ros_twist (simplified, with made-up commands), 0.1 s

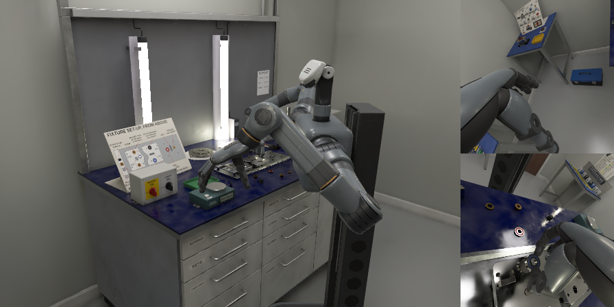R 243 -553 63, 2 -4 -100, -3 100 -4, 12, tips 17 25 109, 25 62 110, 6 45 63, -13 42 57. L 405 451 326, 0 0 -100, -100 0 0, 96, tips 17 13 122, 29 -106 123, 6 -107 125, -18 -107 121. Base. Camera 380 1399 733, 1 -95 -32, -100 -1 0

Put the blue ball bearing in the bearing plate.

right_twist: {linear: {x: 0.005, y: 0.008, z: -0.020}, angular: {x: 0.01, y: 0.02, z: 0.14}}
right_gripper: {position: 0.000}
right_thumb: {thumb_x: 0.000, thumb_y: 0.000, thumb_z: 0.000}
right_index: {index_x: 0.000, index_y: 0.000, index_z: 0.000}
right_middle: {middle_x: 0.000, middle_y: 0.000, middle_z: 0.000}
right_ring: {ring_x: 0.000, ring_y: 0.000, ring_z: 0.000}
left_twist: {linear: {x: 0.000, y: 0.000, z: 0.000}, angular: {x: 0.00, y: 0.00, z: 0.00}}
left_gripper: {position: 0.096}
left_thumb: {thumb_x: 0.000, thumb_y: 0.000, thumb_z: 0.000}
left_index: {index_x: 0.000, index_y: 0.000, index_z: 0.000}
left_middle: {middle_x: 0.000, middle_y: 0.000, middle_z: 0.000}
left_ring: {ring_x: 0.000, ring_y: 0.000, ring_z: 0.000}
cmd_vel: {linear: {x: 0.000, y: 0.000}, angular: {z: 0.00}}
